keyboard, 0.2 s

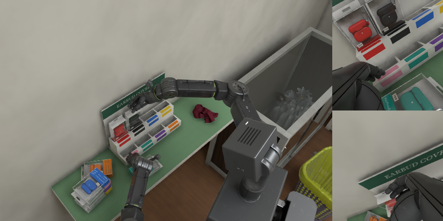R -123 1012 869, -70 47 -53, -31 48 82, 56, tips 13 5 105, 18 74 105, 3 73 105, -11 74 102, -23 76 92. L -87 1276 746, 19 97 16, 65 0 -76, 81, tips 13 19 98, 17 -97 101, 3 -98 100, -11 -99 97, -24 -96 79. Base. Camera 2207, 2 76 65, 100 -3 0

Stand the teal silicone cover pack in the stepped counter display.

L> d2 f16
